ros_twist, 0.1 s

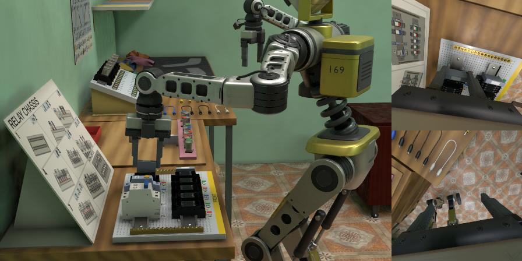R 384 -242 204, 0 0 -100, 0 -100 0, 110. L 237 586 68, 7 5 -100, -79 -61 -8, 47. Base. Camera -574 1546 515, 54 -79 -28, -83 -56 -1

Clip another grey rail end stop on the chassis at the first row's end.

right_twist: {linear: {x: 0.000, y: 0.000, z: 0.000}, angular: {x: 0.00, y: 0.00, z: 0.00}}
right_gripper: {position: 0.110}
left_twist: {linear: {x: 0.000, y: -0.004, z: -0.026}, angular: {x: 0.00, y: 0.00, z: 0.00}}
left_gripper: {position: 0.037}
cmd_vel: {linear: {x: 0.000, y: 0.000}, angular: {z: 0.00}}
